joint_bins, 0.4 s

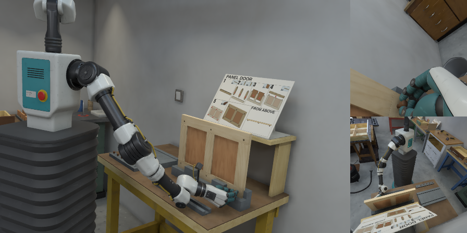R joints -18 43 48 -66 -42 -121, 260 -744 64, 83 -54 -14, -56 -81 -17, 2, tips 16 37 125, 25 57 126, 6 50 124, -10 43 56, -22 42 51. Torso joints 460. Base. Camera -957 -893 607, 92 34 -19, 36 -93 8

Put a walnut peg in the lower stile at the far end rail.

135 127 120 123 132 129 0 127 132 127 128 126 127 128 127 128 128 128 128 128 128 128 128 128 128 128
